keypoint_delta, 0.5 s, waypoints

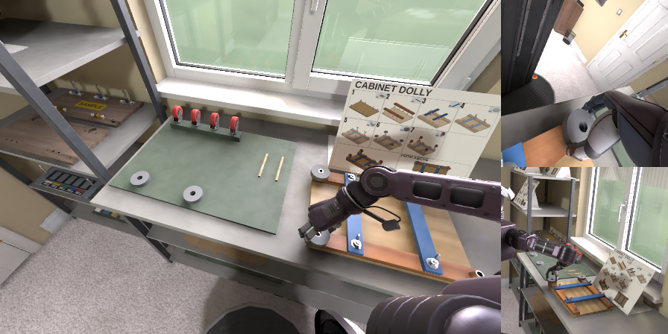R 172 504 210, 0 100 0, -96 0 -26, 52, tips 13 7 105, 20 72 105, 5 72 105, -9 36 47, -18 35 43. Base. Head -15 49. Camera 560, 0 75 66, 100 0 0

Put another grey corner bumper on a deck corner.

R499506500465500489537500510t501525496i499487499m500488498r501499500l500500500 B500500499 E501500
